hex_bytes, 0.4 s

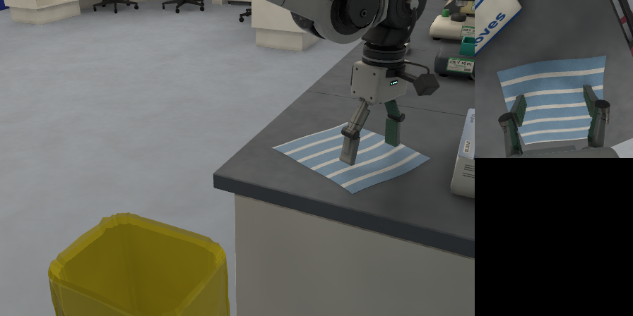R 225 370 721, 0 100 0, -81 0 -59, 99. Base. Camera 1295, 0 47 88, 100 1 0

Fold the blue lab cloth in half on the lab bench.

80A8068698077F480E362800800800
